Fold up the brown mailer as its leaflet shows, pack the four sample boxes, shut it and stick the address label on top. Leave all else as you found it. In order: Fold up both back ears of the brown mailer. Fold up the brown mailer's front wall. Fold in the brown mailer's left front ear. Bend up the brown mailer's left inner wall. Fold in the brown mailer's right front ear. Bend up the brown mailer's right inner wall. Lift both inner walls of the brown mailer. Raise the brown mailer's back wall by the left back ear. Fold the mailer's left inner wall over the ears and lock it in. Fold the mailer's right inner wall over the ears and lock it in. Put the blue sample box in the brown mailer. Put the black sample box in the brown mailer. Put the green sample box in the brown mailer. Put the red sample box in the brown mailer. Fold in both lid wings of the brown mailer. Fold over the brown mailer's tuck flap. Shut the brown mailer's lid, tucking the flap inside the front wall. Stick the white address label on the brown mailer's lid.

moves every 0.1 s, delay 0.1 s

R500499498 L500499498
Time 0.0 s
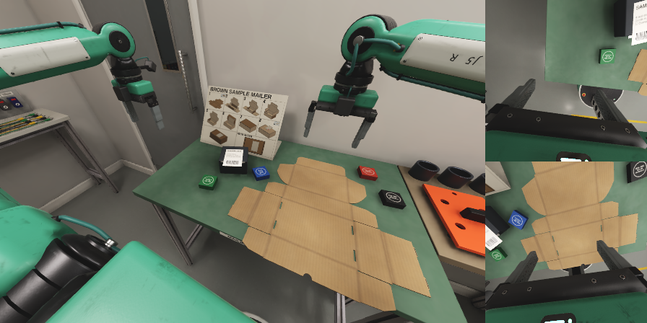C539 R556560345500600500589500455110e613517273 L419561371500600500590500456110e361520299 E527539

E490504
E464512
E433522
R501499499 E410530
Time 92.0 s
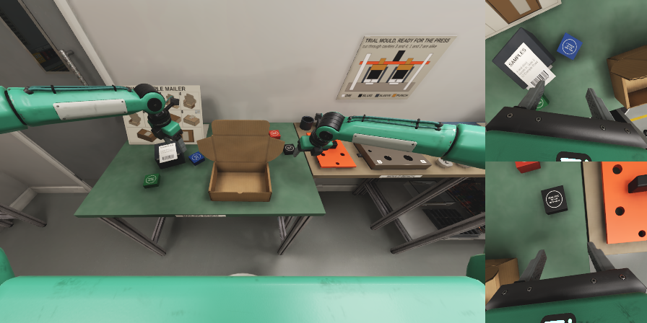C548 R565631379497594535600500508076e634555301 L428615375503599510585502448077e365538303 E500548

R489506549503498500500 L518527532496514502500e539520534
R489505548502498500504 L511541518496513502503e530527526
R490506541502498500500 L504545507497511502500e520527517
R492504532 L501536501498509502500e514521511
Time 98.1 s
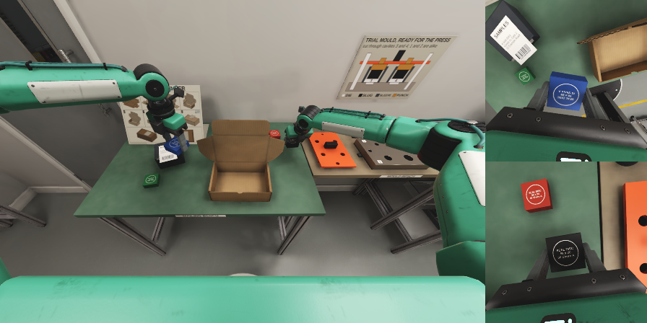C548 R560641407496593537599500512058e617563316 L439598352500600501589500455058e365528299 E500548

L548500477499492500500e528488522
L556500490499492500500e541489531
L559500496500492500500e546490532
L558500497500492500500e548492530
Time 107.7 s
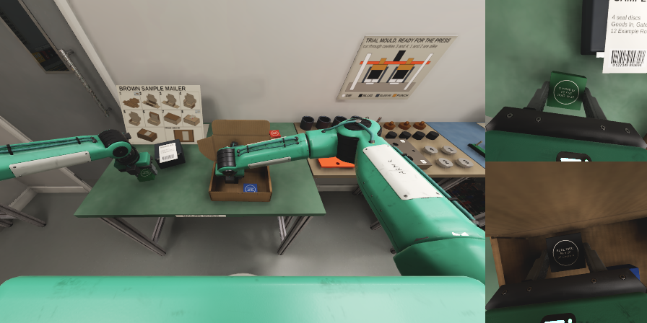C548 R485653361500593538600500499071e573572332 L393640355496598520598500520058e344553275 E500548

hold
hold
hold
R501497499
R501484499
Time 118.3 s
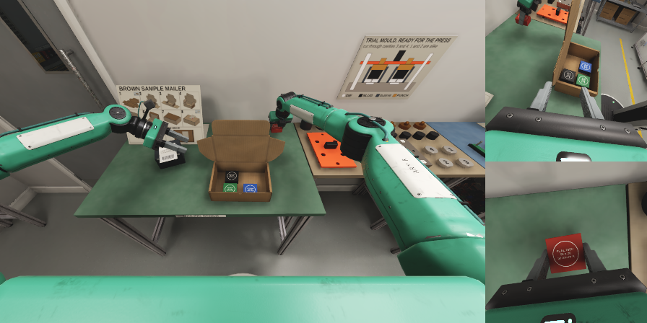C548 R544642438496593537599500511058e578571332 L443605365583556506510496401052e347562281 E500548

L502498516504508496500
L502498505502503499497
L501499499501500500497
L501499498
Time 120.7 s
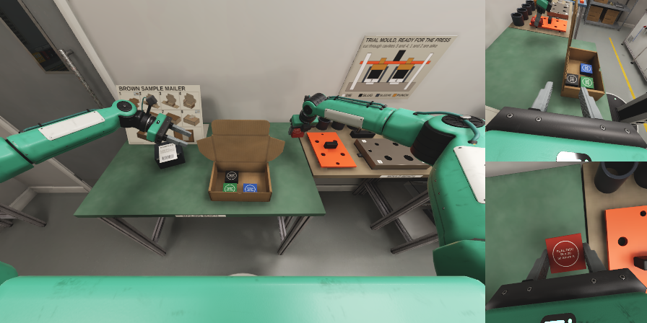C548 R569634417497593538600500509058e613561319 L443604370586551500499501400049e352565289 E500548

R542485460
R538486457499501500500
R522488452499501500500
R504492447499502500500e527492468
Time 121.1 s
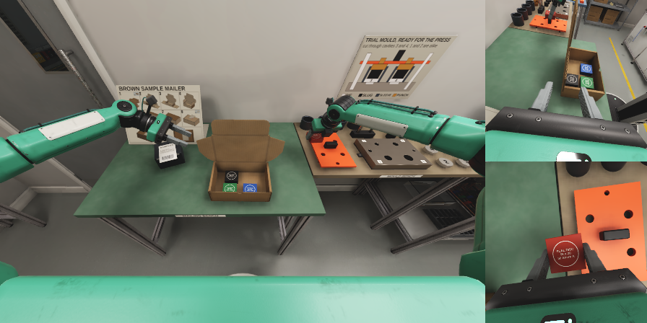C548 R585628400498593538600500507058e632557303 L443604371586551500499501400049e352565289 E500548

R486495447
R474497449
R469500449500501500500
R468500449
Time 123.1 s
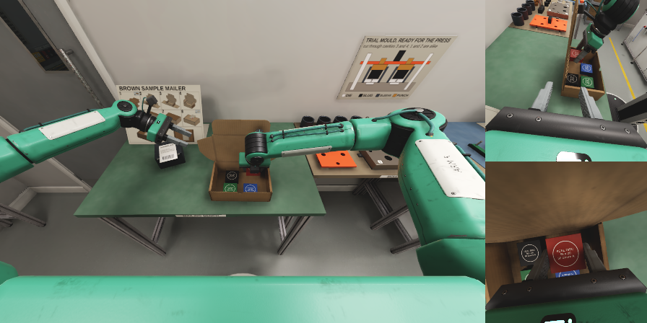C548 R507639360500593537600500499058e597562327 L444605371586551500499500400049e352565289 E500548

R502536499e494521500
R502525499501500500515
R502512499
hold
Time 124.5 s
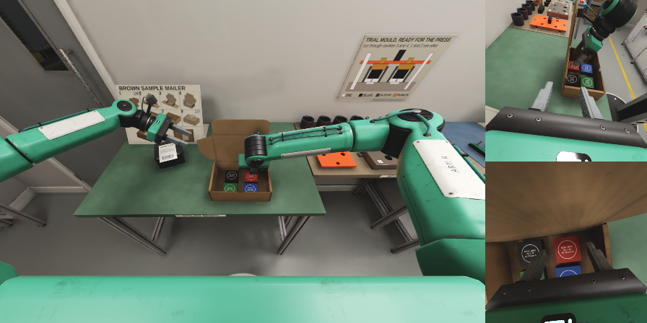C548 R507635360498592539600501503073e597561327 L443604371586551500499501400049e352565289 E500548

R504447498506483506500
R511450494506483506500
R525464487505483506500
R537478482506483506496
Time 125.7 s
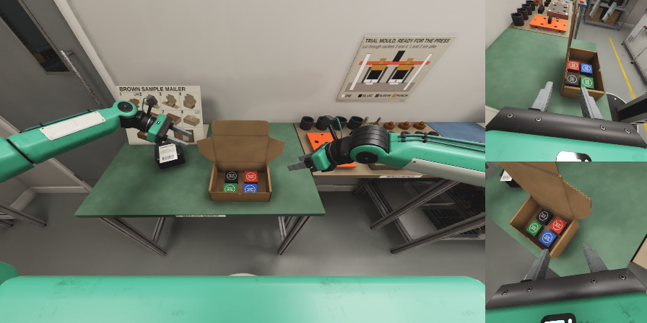C548 R545607342446574539570513571061e652556271 L443605371586551500499501400049e352565290 E500548

R545498484506483505500
R539498494506482505500
R515498515506482506500
R489497535506482506496
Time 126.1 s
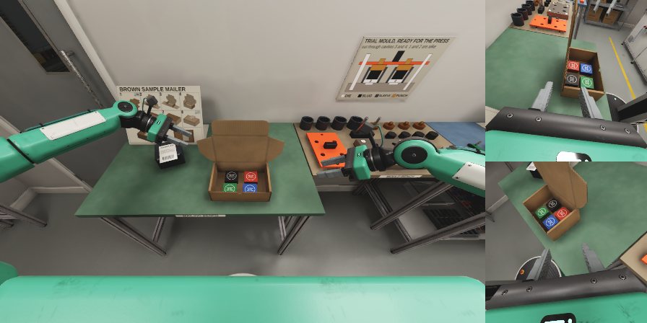C548 R564607336432567530549511587057e659559248 L443605371586551500499501400049e352565290 E500548

R473498544506482505500e486502564
R470497545506482505500e481503564
R471496542507483505500e476506562
R472496539507484506497e473509558
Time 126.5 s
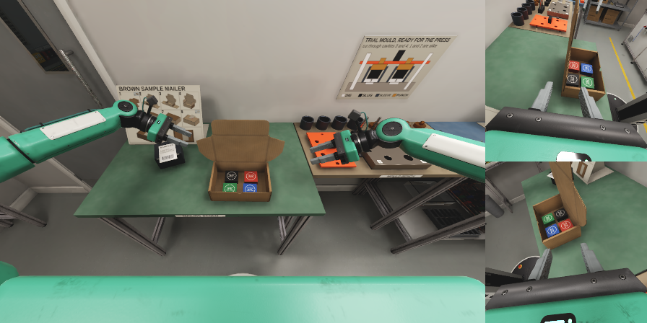C548 R557606352420559515524506597053e653559269 L443605371586551500499500400049e352565290 E500548

R476497534505486505500
R481498528504489504500
R489499516503494502500
hold
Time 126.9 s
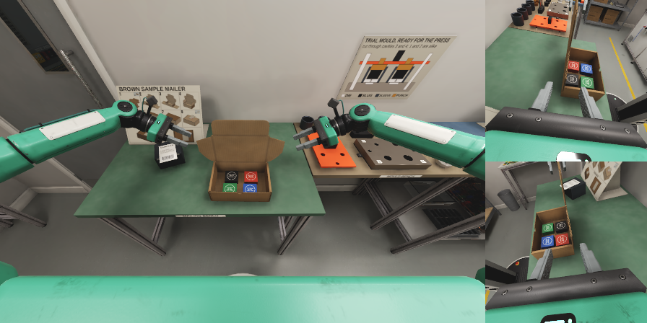C548 R546605368415552502502500600050e643563289 L443605371586551500499501400049e352565289 E500548

hold
hold
R489506499500500500500 L511506499
R477513500499499500496 L523514500500500500496
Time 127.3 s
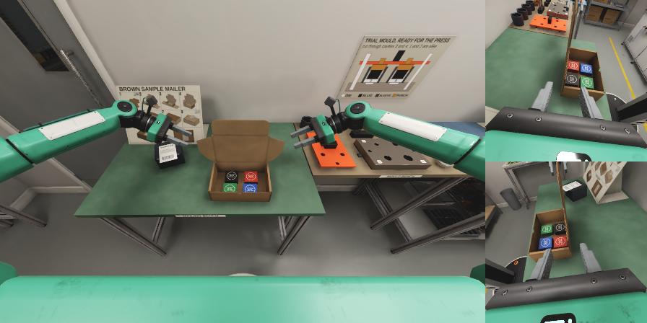C548 R546605369414552501501499600050e642564291 L443604371586551500499501400049e352565290 E500548

R469518501e484506521 L531519500499500500500
R468519501499499500496 L531518500499500500496
R472515499500499500500 L528515499
R479511498500499500496 L521510498500500500496e512504514
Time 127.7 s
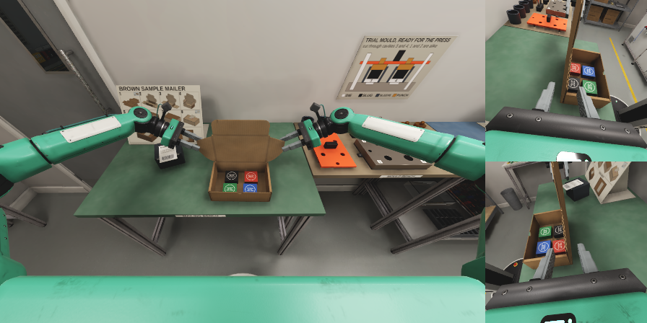C548 R536611370414551499499500600042e637566297 L453611371586551499499500400041e356569295 E500548

R489505499 L511505498
R496502499500500500496 L504501499500499500496
hold
R500499499500500500496 L500499498500500500496
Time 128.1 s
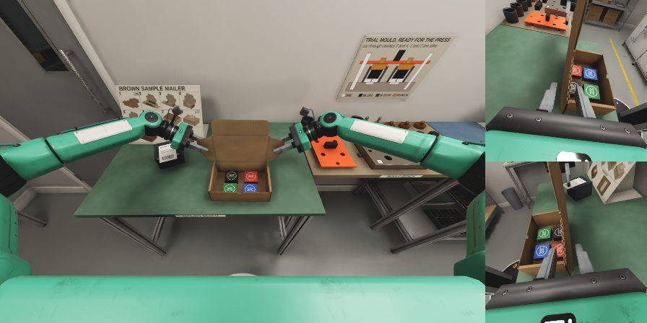C548 R528615370414551498498500600034e634568300 L460615371586551499500499400033e359569298 E500548

hold
R500499499500500500496 L500499499501500500496
hold
R500499498500500500496 L500499499500500500496
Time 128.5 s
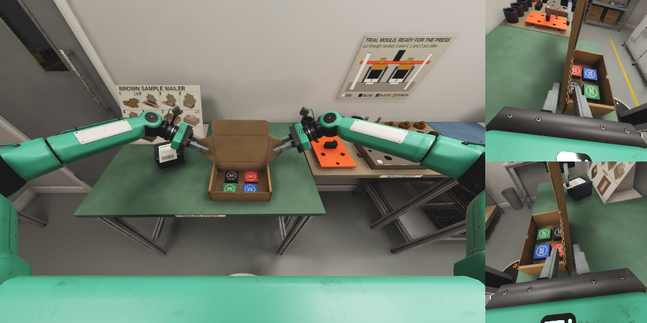C548 R528615370414551498498501600026e634568301 L460615371586551499500499400025e359569298 E500548

hold
R501499499500500500496 L500499499500500500496
hold
R500499499501500500496 L500499499500500500496
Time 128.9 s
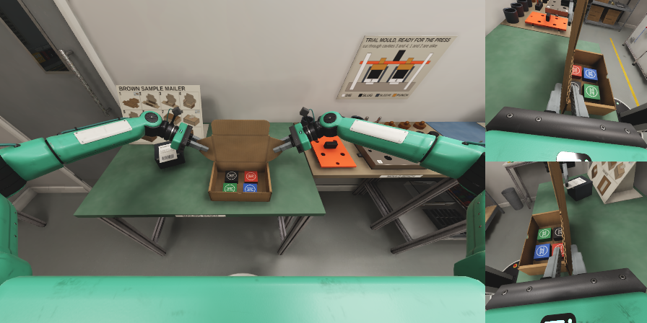C548 R528615370414551498498501600018e634568300 L460615371586551499500499400017e359569298 E500548

hold
R500499499500500500496 L500499499500500500497
hold
R500499499500500500497 L500499499500500500497
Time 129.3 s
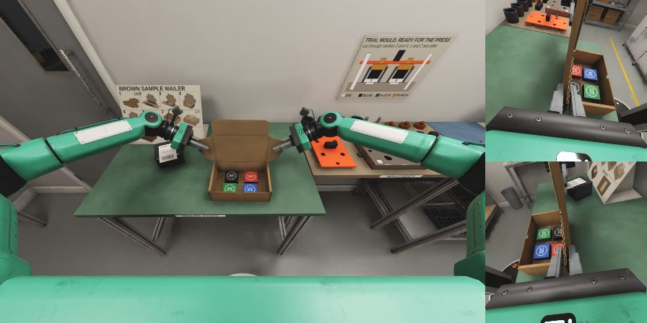C548 R528615370414551498498500600010e634568300 L460615371586551499500499400010e359569298 E500548

hold
R500499498500500500497 L500499499500500500497
hold
hold
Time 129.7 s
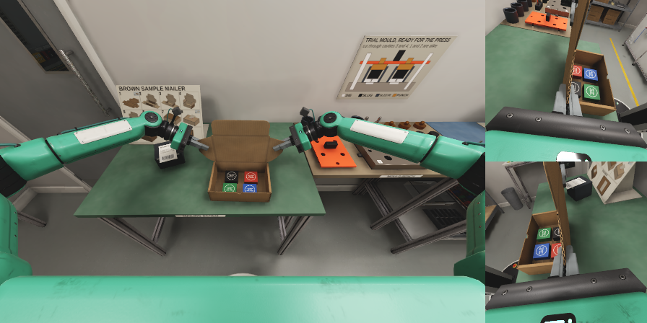C548 R528615370414551498498500600003e634568300 L460615371586551499500499400002e359569298 E500548

Le502512500
Le502524497
R500499499500500500506 L500499498500500500506e503530496
Le505529497
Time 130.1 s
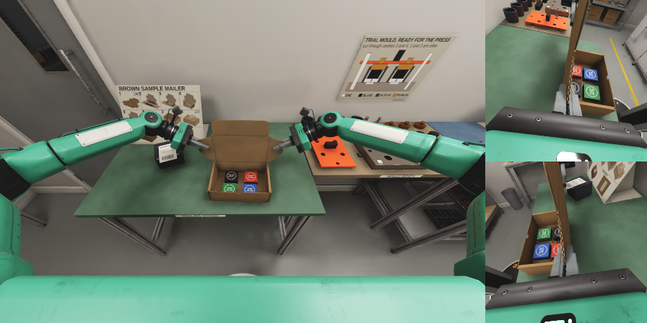C548 R528615370414551498498500600002e634568300 L460615371586551499500499400002e359574297 E500548

R500499499 Le507531497
Le508533496
Le510533496
L501498499e512533497
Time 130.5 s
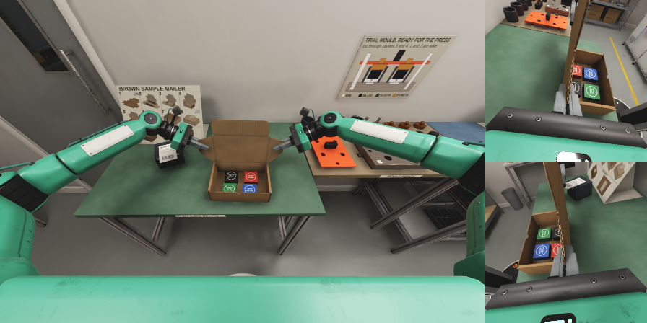C548 R528615370414551498498500600003e634569300 L460615371585552499499499400003e360586295 E500548

L500498499501500499500e514534497
Le517535497
Le519534497
Le522534498
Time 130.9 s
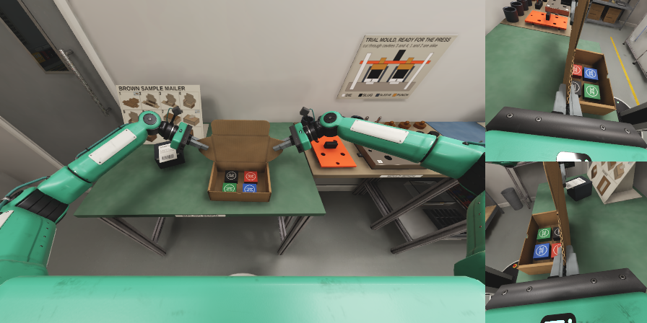C548 R528615370414551498498500600003e634568300 L460615371585552499499499400003e365600293 E500548

Le525535498
Le528534499
L500498500e530533499
Le531529500
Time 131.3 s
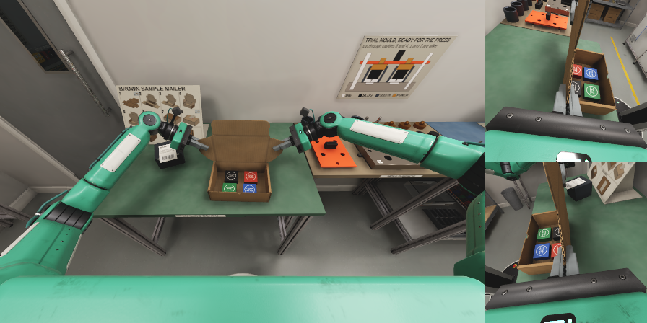C548 R528615370414551498498500600003e634568300 L460615371585552499499499400003e375614291 E500548

Re498511500 Le522519500
Re498522498
Re497531496
R499498498e496533495
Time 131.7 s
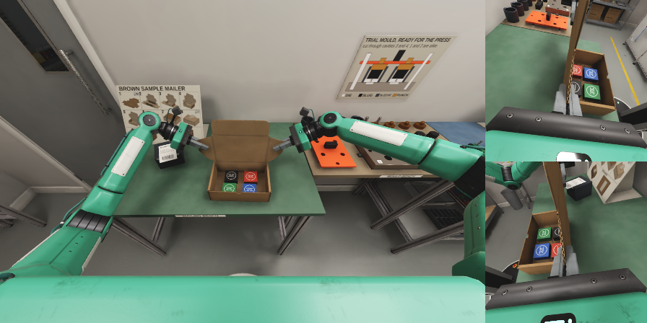C548 R528615370414552498498500600003e634572300 L460615371585552499499499400003e383622291 E500548

Re494532496
Re492532497
Re490533497
Re488534497
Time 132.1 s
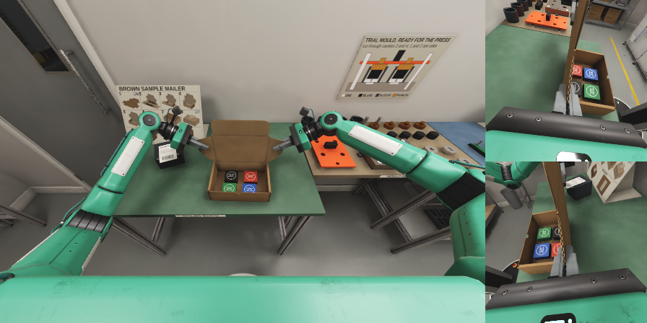C548 R528615370415552499499500600003e632585297 L460615371585552499499499400003e383622291 E500548

Re486535496
Re484536496
Re481536497
Re479535497
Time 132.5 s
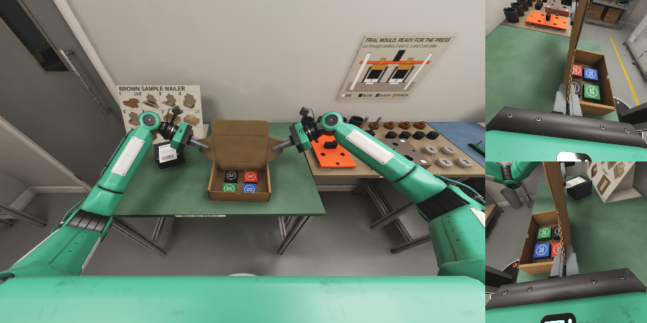C548 R529615370415553499499500600003e628599295 L460615371585552499499499400003e383622291 E500548

Re475535497 L500499499
Re472536497
R499498499501499502500e469535498
R499498499501501502500e470532497 L500499498500498499500
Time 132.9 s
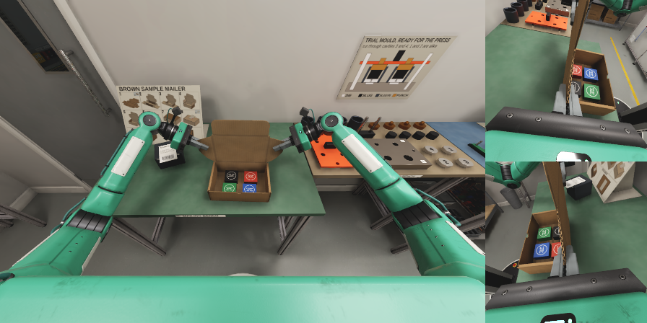C548 R529616370415553499499501600003e619613293 L460615371585552499499499400003e383622291 E500548

R499498497500508501500e479528489 L500499497500491500500
R499499495500515501500 L500499496500485500500
R499499494500518501500 L500499495500482500500
R499498495500518501500 L500498495500482500500
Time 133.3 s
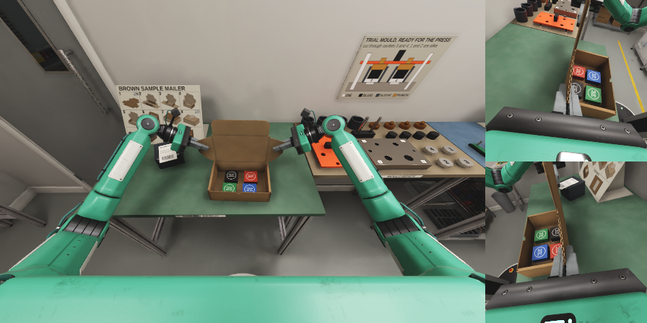C548 R529616369415552508510500599003e612624288 L460615370585552509511499401003e381624286 E500548

R499499496500518501500 L501499496500482500500
R498499497500519501500 L501499497500481500500
R498499496499519500500 L501499496500481500500
R499499496500519500500 L501499495500482500500
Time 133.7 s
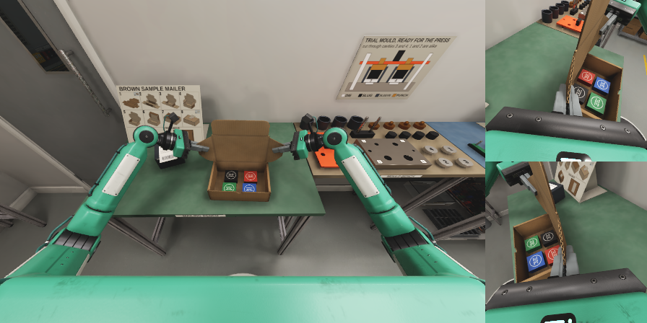C548 R528616368419552528533500594003e615628280 L461615370581552528533500406003e377627278 E500548

R499500496500518500500 L501499496499482500500
R499500497500518500500 L501499497499482500500
R498500497499519500500e487515492 L501499497500482500500
R498500497500519500500 L502499497500482500500
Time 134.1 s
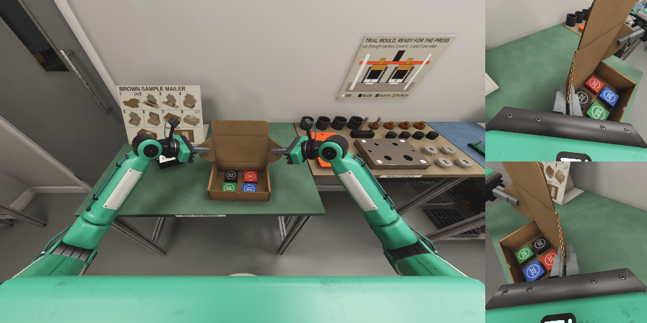C548 R527615367432552551560500580003e615632275 L461615368568552551560500420003e377630273 E500548

R498500496500519500500 L502499496501482500500
R498500496501518500500 L502499496501481500500
R498500496502518500500 L501499496502481500500
R498500497502519500500 L501499496502482500500
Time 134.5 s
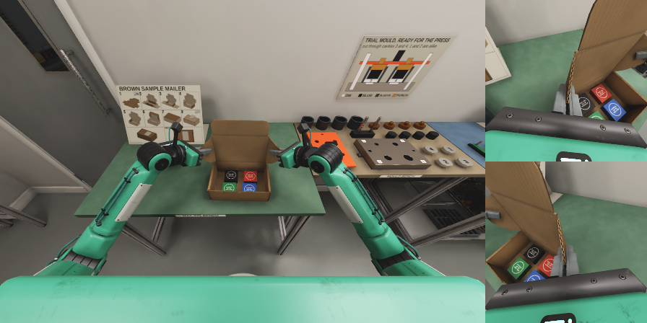C548 R526615366448551569580499560003e607638272 L462615367552551568579500439003e383636270 E500548

R498501497502519501500 L501500496502482499500
R499501497503519501500 L501500497503481499500
R499501497503519501500 L502500497503481499500
R499501497503520501500 L501499497502481499500
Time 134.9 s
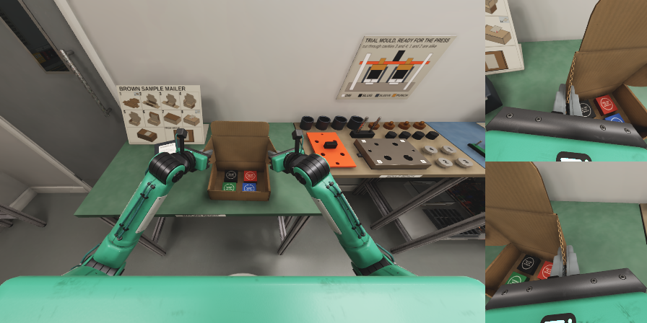C548 R525615364465549580591499540003e594646268 L463615366535549580591501459003e395644267 E500548

R499501498502520501500 L501500497502481499500
R499501498502520501500 L500500497502480499500
R500501498503520501506 L501500497503480499506
R501501497504518501500 L500500497504482499500
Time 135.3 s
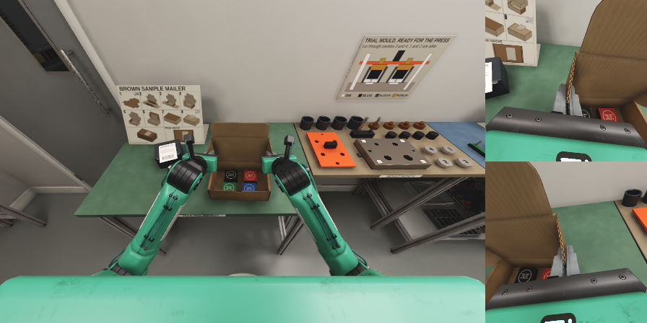C548 R524616363491544589599499511003e578652265 L465615365511545589599500488003e410651264 E500548

R502503494508512501500 L499502494508488499500
R503505491513506500500 L497504491513494499500
R504506489515503500500 L496505488515498500500
R505507490515503500500 L496506488515498501500
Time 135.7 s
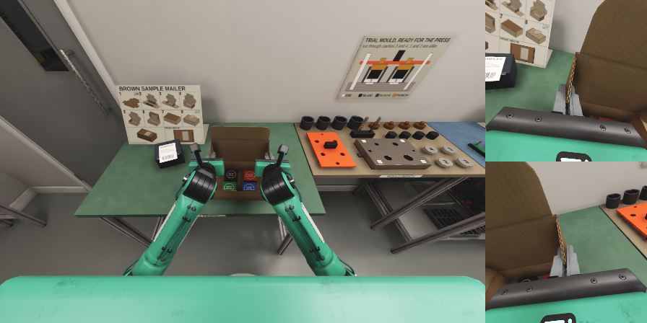C548 R523617361504533594600502496004e572655258 L466616362498534594600498503004e417654256 E500548

R505509491516503499500 L496507490516498501500
R505510491516503499506 L496508491516497500500
R505510490515503500500 L496508491515497500500
R505510491512503500500e503501475 L496508492513497500500
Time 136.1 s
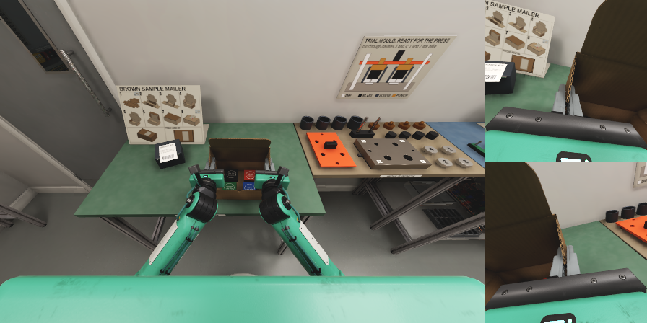C548 R523619357503510599600502496004e578656244 L466619358498511599600497502004e413656241 E500548

R504507494507503500500 L496506495508498500500
R504504498502503500506
hold
hold
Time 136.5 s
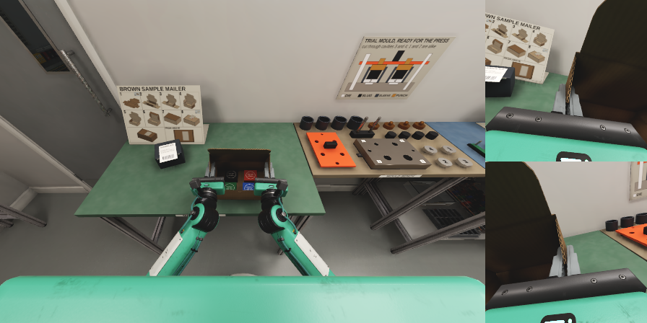C548 R522621355504497600600502496005e579656238 L466621356499497600600497501004e413656233 E500548

hold
hold
R504502500499502501519 L496500500499497500490
hold
R501501499499501500500
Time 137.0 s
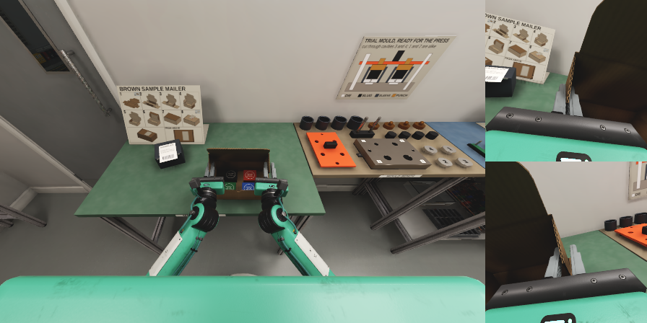C548 R523622355504497600600502496016e579656237 L465621356498498600600497502003e413656233 E500548

R500500499
R500500497
R499500486
R498499473
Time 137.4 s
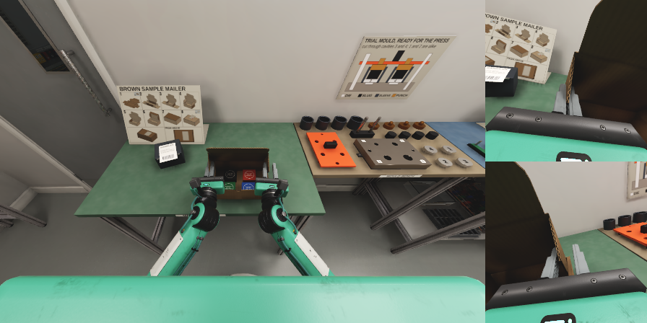C548 R523622355505498600600503495024e579657237 L465621356496498600600498504002e414656233 E500548

R498496459e504498468
R503493456500500500504e510495466
R523494476e526491478
R543494501500500500508e540488496
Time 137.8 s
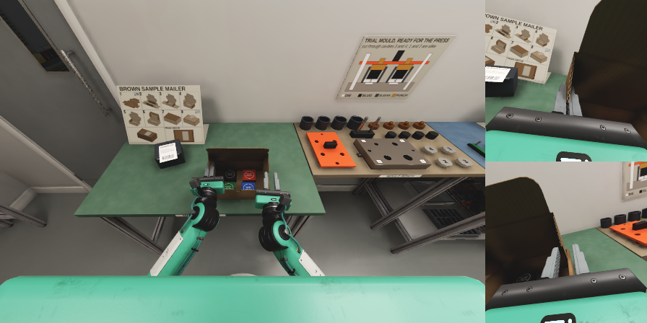C548 R523621340505498600600503495025e581656225 L465621356496498600600498504002e414656233 E500548

R551492519e545487511
R548486526501500500504e541487520
R538480533e532489532
R527474538500500500504e522491544
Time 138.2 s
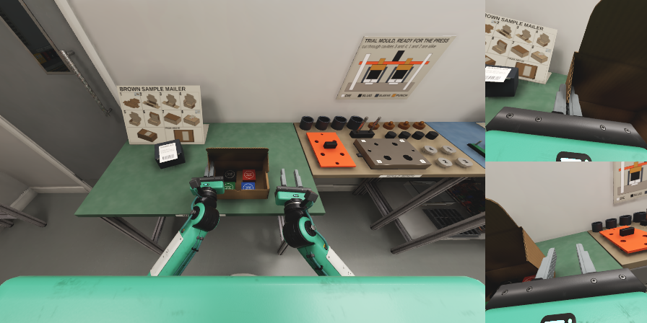C548 R540618344505498600600503495037e598650228 L465621356496498600600498504002e414656233 E500548

R515467540e512492553
R504461536500500500505e503493557
R492454527e492494558
R483454517499499499500e487494556
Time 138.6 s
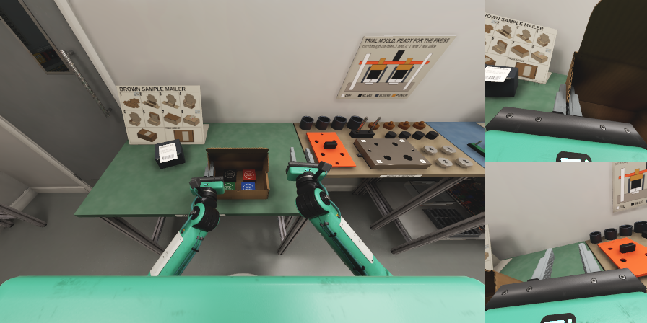C548 R550604362505498600600503495046e604647248 L465621356496498600600498504002e414656233 E500548

R482464508495495495500
R484477501491491491503
R486484498489489489500
R486486498489488489500
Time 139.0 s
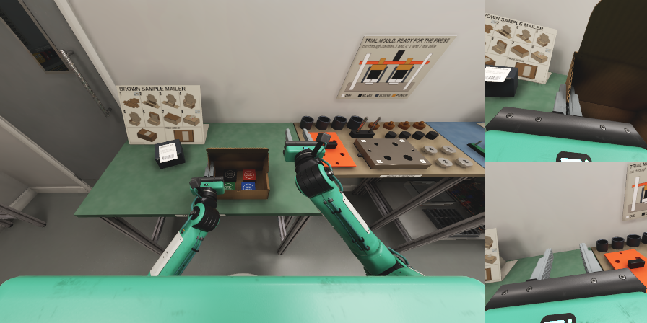C548 R544590367501503600600498499049e604641268 L465621356496498600600498504002e414656233 E500548

R485486498489488489500
R485487498488489489503
R484488497488489489500
R483489497488488489500
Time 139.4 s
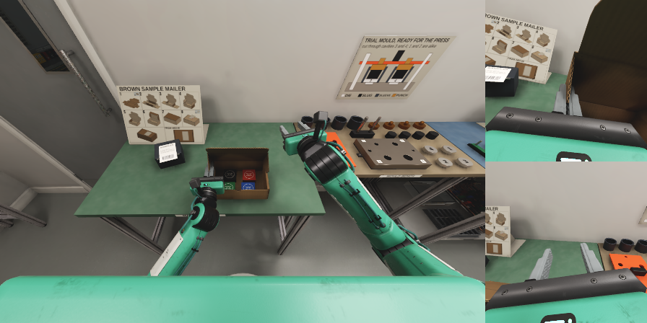C548 R537584366485522596597482519052e609630283 L465621356496498600600498504002e414656233 E500548

R481491496489488489500
R481492496489488489503
R480494496488488489500
R480496495488488489500
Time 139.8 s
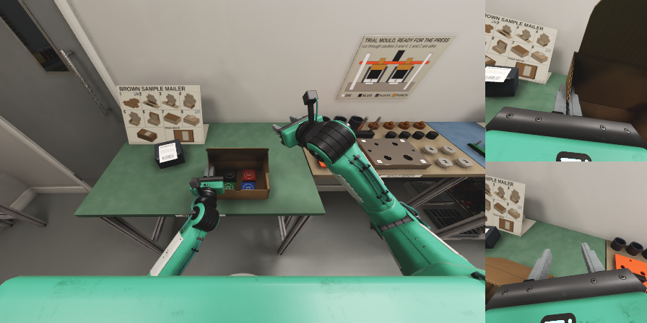C548 R530580365475541588588472538055e609620297 L465621356496498600600498504002e414656233 E500548

R479498495489489489500
R479499495489489489504
R480501495488489489500
R480503494488488489500
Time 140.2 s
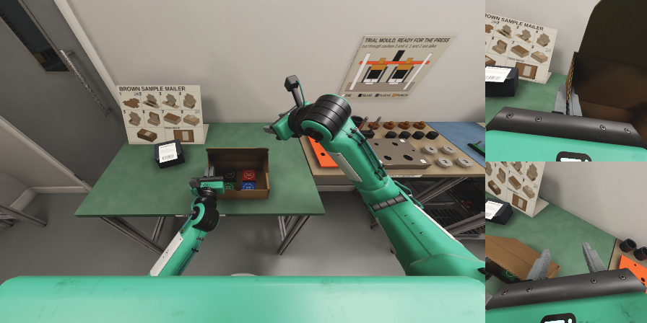C548 R521580364470559575575467557059e603610308 L465621356496498600600498504002e414656233 E500548

R480504494489488489500e488477520
R481505494489489489503e495466520
R482505493488489489500e501460519
R482505493488489489500e499459518
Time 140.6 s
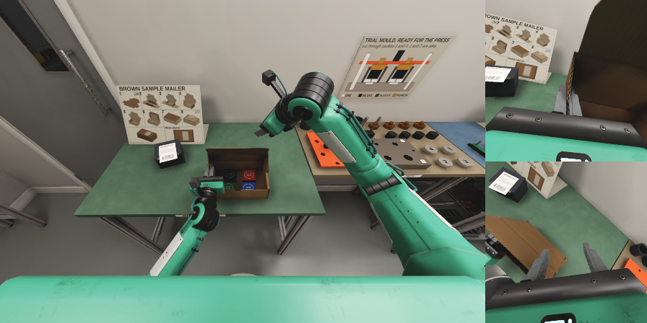C548 R513582362469576558559467574062e599599317 L465621356496498600600498504002e414656233 E500548

R482505494489489489500e498460516
R482505494489489490503e494459515
R482505493488489490500e492459514
R483505493488488489500e488460513
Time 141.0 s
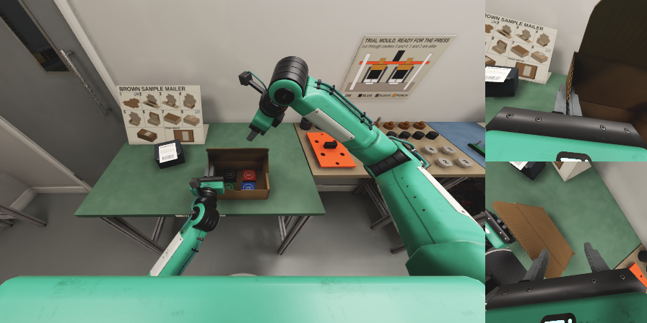C548 R505585359475588539541473587066e597582324 L465621356496498600600498504002e414656233 E500548

R483504494488488489500e485461512
R483504494489489489503e480468511
R483504493489489489500e477470510
R483504493488489489500e475467509 Le501500501
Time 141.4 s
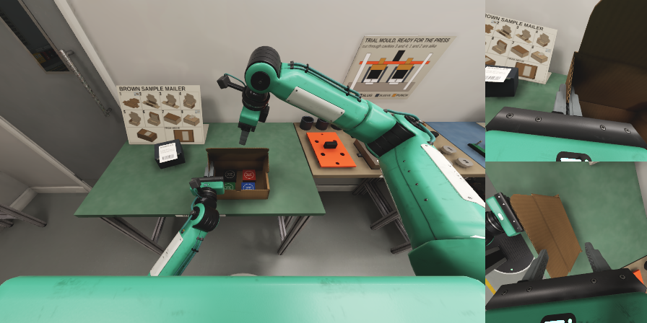C548 R498587357485597520522484596069e591566329 L465621356496498600600498504002e414656233 E500548

R484504494488489490500e474466507
R485506494490490491500e475467505 Le497500503
R491515492494494494500e486481502
R498523490e499498500
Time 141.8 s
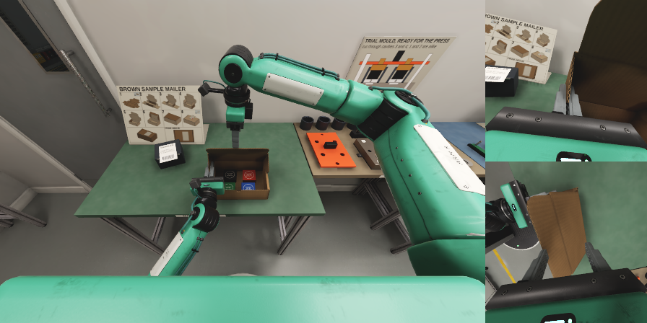C548 R492589355497600503506497600069e580552332 L465621356496498600600498504002e414656233 E500548

R501525488e504511500
R501525489e505515500
R500525493504501500500e504513500
R499525497507501500500
